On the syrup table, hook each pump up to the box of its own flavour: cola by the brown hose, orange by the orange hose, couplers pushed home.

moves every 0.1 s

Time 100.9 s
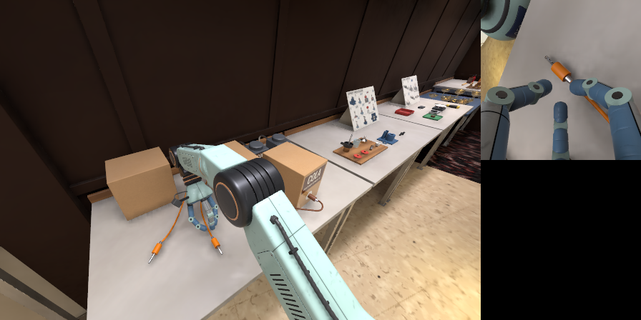C533 R474623340535578448456563564024t500479646i517510646m482510646e503552306

R501500500
hold
hold
hold
R499507498
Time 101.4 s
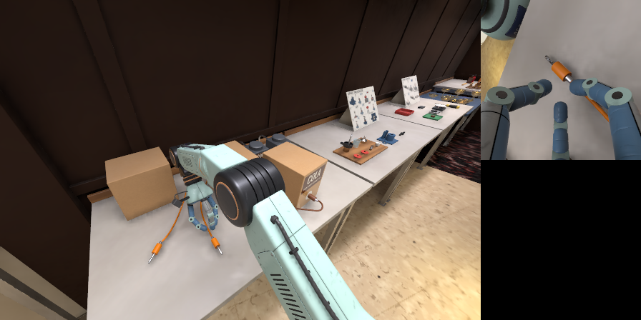C533 R474623340535578448456563564024t500479646i517510646m482510646e503552306

R499514496500501500500
R500518495
R501517495500501500500
R502515494
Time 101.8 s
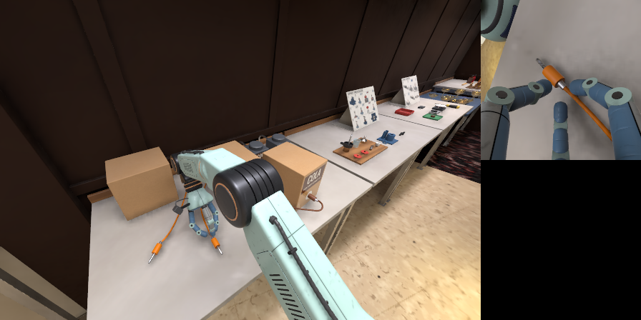C533 R474630339535578447457563565024t500479646i517510646m482510646e502553306

R502512495
R502508497
R501505498t500504500i497498500m504498500
R501505498t500499500i497499501
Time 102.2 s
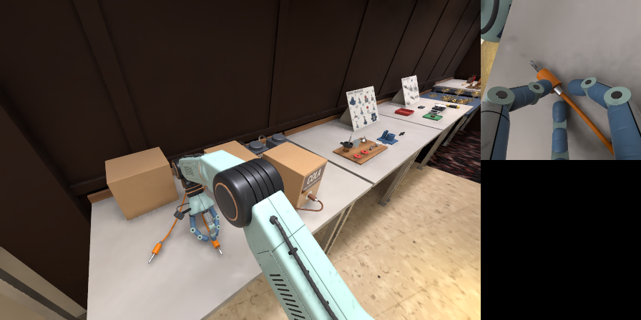C533 R475633337534578447457563565021t500480646i516508645m483507646e502553306

R501505499t500499500m503500501
R501506500i497500501m504500501
R501506500i497501501
R501507499t500499500i496501501m504501501
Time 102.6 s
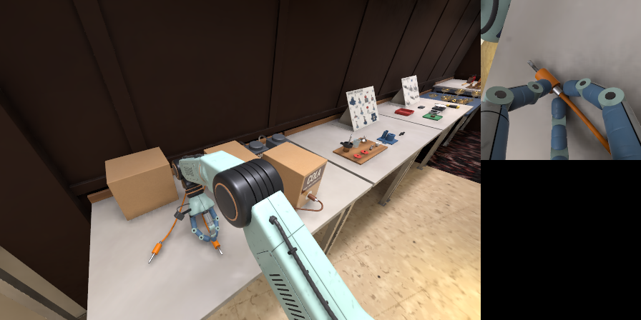C533 R475634337534578447457563565015t500479646i513504646m488504646e502553306

Ri496501501m504501501
R501508499i496501501m504501501
R501508499t500500501i496501501m504501501
Ri496501501m505501501
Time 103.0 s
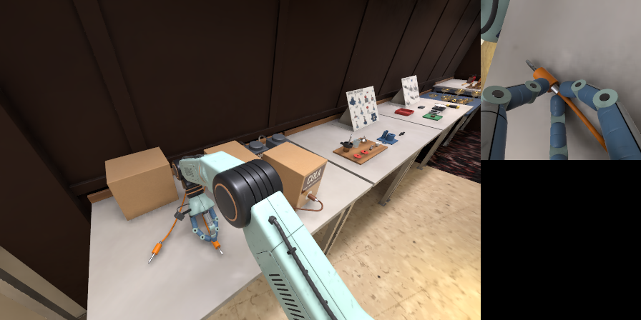C533 R475634337534578447457563565013t500476647i510501646m490501646e502554306

R501508498t500501500i495501501m504503501
Ri494502500m501505500
Rt500507498i493501497m508501497
Rt500509497i491501496m511500496
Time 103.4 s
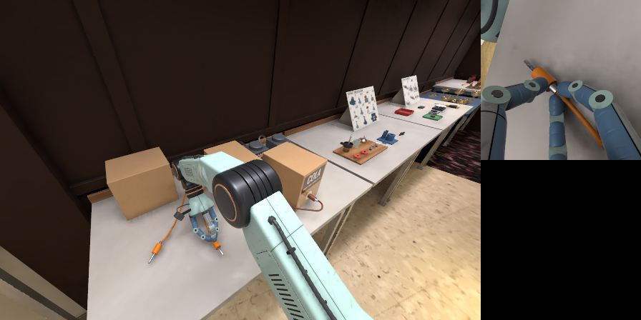C533 R474635337535577447457563565013t500474647i508499646m490499646e502554306

R502506498
R501502498
R501497499m510500496
R501492499
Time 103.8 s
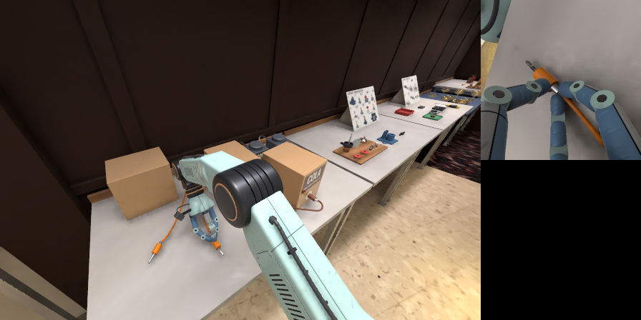C533 R475634337535577447457563564011t500477646i508501647m491501647e502553306

R501487499
R500481500
R500477500i491498496
R500474500t500501500m510498495
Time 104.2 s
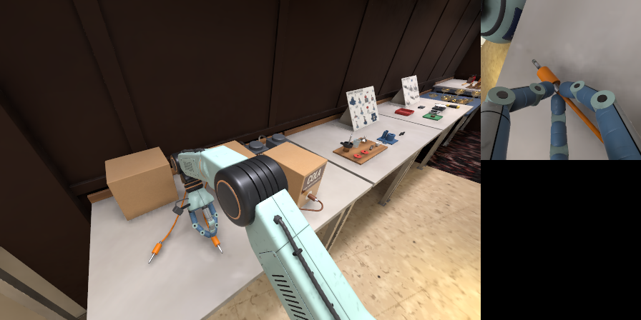C533 R475626337534578447457563565007t500483644i509502647m491501647e504550304

R500474500
R500484500
hold
R500500500
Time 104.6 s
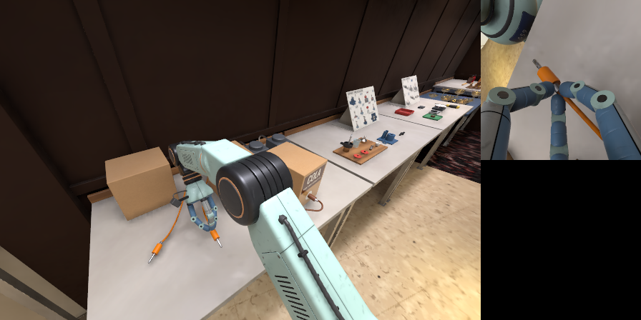C533 R475619337534578447457563565007t500483645i509502647m491501647e505547303

Ri490498496
hold
R501501500500498500500m511498495
R503501500501495500500i490498495
